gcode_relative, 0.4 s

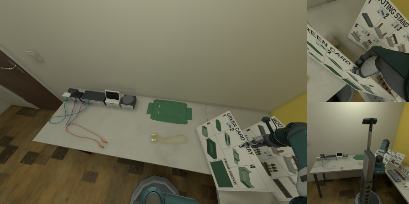R 418 487 254, -58 -16 -80, 77 21 -60, 0, tips 14 39 124, 20 51 125, 3 52 125. Base. Head 100 54. Camera -72 245 877, -10 58 -81, 98 17 0

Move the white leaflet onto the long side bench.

G91 G1 X3.7 Y0.7 Z-1.4
